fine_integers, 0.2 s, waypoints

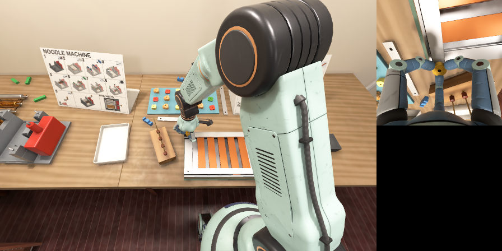R 405 211 45, 0 0 -100, -79 61 0, 22, tips 0 -18 131, 17 9 131, -17 10 131. Base. Head 0 57. Camera 37 210 696, 54 0 -84, 0 -100 0
40471,21054,4525,13873,-28173,-13,2186,0,-1819,13097,1699,927,13143,-1658,975,13127,0,0,0,13,10016

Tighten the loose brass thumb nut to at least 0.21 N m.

40580,21158,4628,6646,-30695,-17,696,0,-720,12398,-101,27,11843,37,-28,11826,6,-10,-1,17,10013
